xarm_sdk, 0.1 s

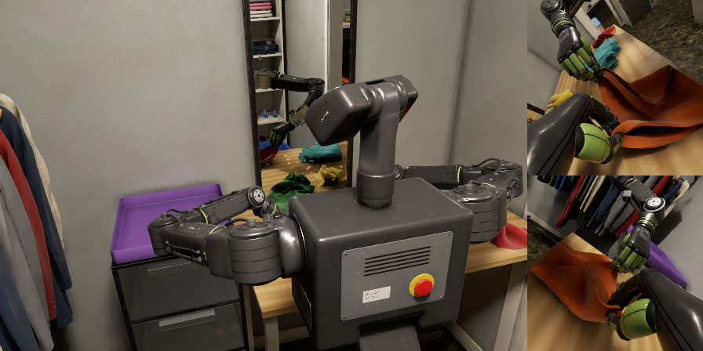R 466 -155 895, 2 27 -96, 7 96 27, 3, tips 16 40 123, 21 58 126, 4 58 125, -13 52 122, -27 54 109. L 469 24 873, 0 -10 -99, -4 99 -10, 1, tips 18 -45 120, 20 -61 125, 4 -61 125, -13 -55 122, -28 -57 109. Base. Camera -564 313 1580, 90 -18 -40, -22 -97 -6
right.set_servo_cartesian([466.2, -155.2, 894.7, 164.1, 0.0, 176.0])
right.set_gripper_position(30)
right.move_thumb(16.3, 39.7, 122.8)
right.move_index(20.9, 57.8, 125.6)
right.move_middle(3.9, 58.4, 125.1)
right.move_ring(-12.7, 51.8, 121.7)
right.move_little(-27.4, 53.9, 109.5)
left.set_servo_cartesian([468.7, 24.1, 872.8, -174.2, -0.1, -177.8])
left.set_gripper_position(9)
left.move_thumb(17.6, -45.3, 120.5)
left.move_index(20.0, -61.4, 125.2)
left.move_middle(3.8, -61.3, 125.2)
left.move_ring(-12.6, -55.4, 121.9)
left.move_little(-27.6, -57.3, 108.9)
base.move(0.0, 0.0, 0.0)

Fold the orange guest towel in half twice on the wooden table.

right.set_servo_cartesian([466.1, -155.1, 894.7, 164.1, 0.0, 176.0])
right.set_gripper_position(0)
right.move_thumb(16.7, 51.0, 118.4)
right.move_index(20.3, 47.1, 121.6)
right.move_middle(4.1, 53.9, 123.0)
left.set_servo_cartesian([468.7, 24.1, 872.7, -174.2, -0.1, -177.8])
left.set_gripper_position(0)
left.move_thumb(19.4, -68.1, 108.6)
left.move_index(19.7, -41.3, 117.3)
left.move_middle(4.8, -50.3, 121.3)
left.move_ring(-12.6, -54.0, 121.9)
left.move_little(-27.6, -56.3, 108.9)
base.move(0.1, 0.0, 0.0)
